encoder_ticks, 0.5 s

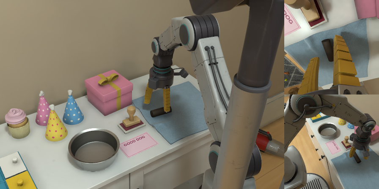R joints 13 39 92 50 -96, 509 -106 50, 0 0 -100, 99 -13 0, 75. Torso joints 422. Camera -308 535 810, 68 -46 -57, -56 -83 1
2200,2491,3090,2612,957,75,422

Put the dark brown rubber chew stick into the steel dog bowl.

2202,2532,3117,2545,961,75,422
